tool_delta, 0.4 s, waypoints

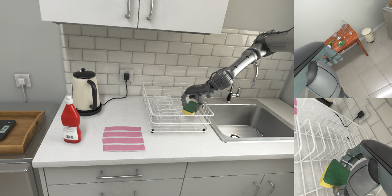R 285 502 959, 4 98 20, -80 -9 59, 41, tips 18 25 148, 28 85 150, 7 84 149, -12 50 70, -26 49 63. L 240 -14 -119, 0 100 0, 99 0 14, 114, tips 18 13 147, 25 -124 148, 5 -124 149, -15 -125 145, -33 -123 122. Camera 603, 4 44 90, 100 -9 0

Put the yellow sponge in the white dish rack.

R511489544502504499487t500507499i500497499m500497499r500499504l501498504 L500500500500500500500
